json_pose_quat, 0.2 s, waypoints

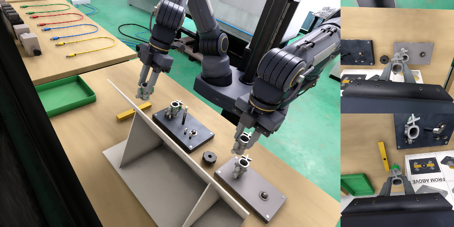R 565 -237 1014, 32 -10 -94, 31 95 0, 31. L 575 110 999, 0 1 -100, 37 93 0, 31. Base. Camera 1045 99 1425, -67 -32 -67, -52 85 11
{"right": {"position": [0.565, -0.237, 1.014], "rotation": [0.170, 0.153, 0.973, -0.026], "gripper": 0.031}, "left": {"position": [0.575, 0.110, 0.999], "rotation": [0.002, -0.186, -0.983, -0.003], "gripper": 0.031}, "base": [0.000, 0.000, 0.000]}

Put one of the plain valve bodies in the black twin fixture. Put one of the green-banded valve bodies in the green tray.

{"right": {"position": [0.580, -0.301, 1.007], "rotation": [0.171, 0.154, 0.973, -0.027], "gripper": 0.000}, "left": {"position": [0.561, 0.065, 0.996], "rotation": [0.003, -0.176, -0.984, 0.001], "gripper": 0.000}}
